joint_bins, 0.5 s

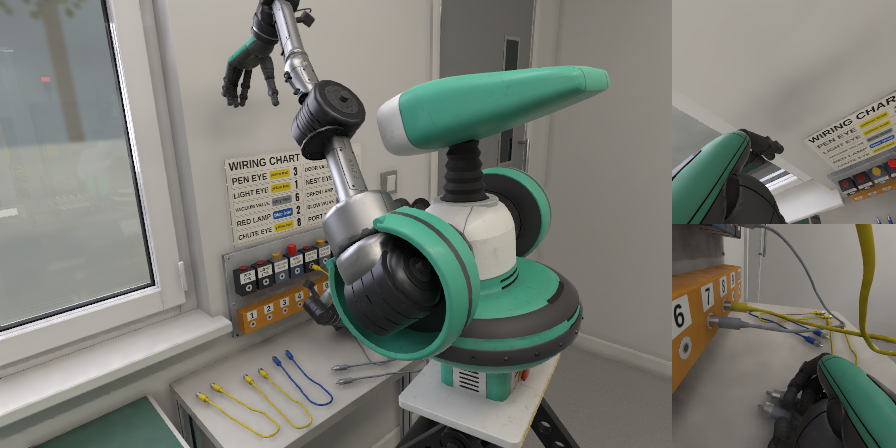R joints 82 20 -128 74 -116 98 14, 487 -283 11, 36 -40 -84, -50 -85 19, 6, tips 17 31 106, 18 62 108, 6 43 74, -10 40 66, -21 39 60. L joints 142 -16 -84 11 -91 100 -153, 515 -20 690, 3 0 -100, -100 0 -3, 96, tips 15 12 123, 21 -106 124, 4 -106 125, -13 -107 122, -28 -104 102. Torso joints 319. Base. Camera -227 649 666, 60 -75 -27, -79 -61 -5

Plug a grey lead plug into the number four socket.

125 126 128 124 128 127 128 18 128 128 128 128 128 128 128 128 128 128 128 128 128 128 128 128 128 128 128 128 128 128 255 128 128 128 128 128 128 128 128 128 128 128 128 128 128 128 128 128 128 128
